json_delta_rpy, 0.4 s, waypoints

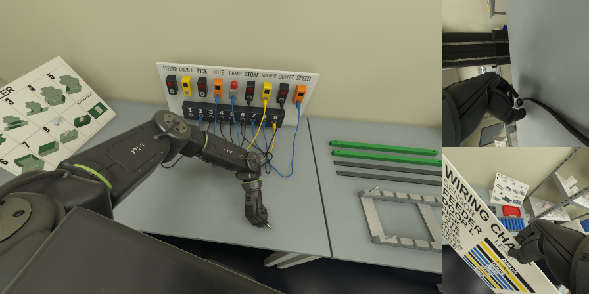R 288 -726 1404, -16 11 -98, 83 -52 -19, 0, tips 12 33 104, 17 44 105, 3 43 104, -11 40 102, -23 41 91. L 340 -47 861, -14 -73 -67, 99 -16 -3, 14, tips 12 -21 104, 13 -58 105, 5 -36 62, -9 -34 55, -18 -33 50. Base. Head 20 54. Camera 122 22 1533, 55 20 -81, 35 -94 0

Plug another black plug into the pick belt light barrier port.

{"right": {"position": {"x": -0.2, "y": 0.3, "z": 0.9}, "rotation": {"roll": -0.1, "pitch": 0.0, "yaw": 0.0}, "thumb": {"thumb_x": -0.5, "thumb_y": 30.0, "thumb_z": -17.0}, "index": {"index_x": -1.4, "index_y": -22.9, "index_z": -13.9}, "middle": {"middle_x": 0.5, "middle_y": -3.2, "middle_z": -1.5}, "ring": {"ring_x": 1.9, "ring_y": -6.3, "ring_z": -3.6}, "little": {"little_x": 0.0, "little_y": -0.1, "little_z": 0.0}}, "left": {"position": {"x": 0.1, "y": -1.2, "z": 0.3}, "grip": 0.13, "thumb": {"thumb_x": 0.0, "thumb_y": -3.0, "thumb_z": 1.0}, "index": {"index_x": -1.0, "index_y": 3.0, "index_z": 1.0}, "middle": {"middle_x": 0.0, "middle_y": 0.1, "middle_z": 0.3}, "ring": {"ring_x": 0.0, "ring_y": 0.0, "ring_z": -0.1}, "little": {"little_x": 0.3, "little_y": 0.0, "little_z": 0.1}}, "base": {"forward": -0.1, "left": -0.1, "turn_left": 0.0}}
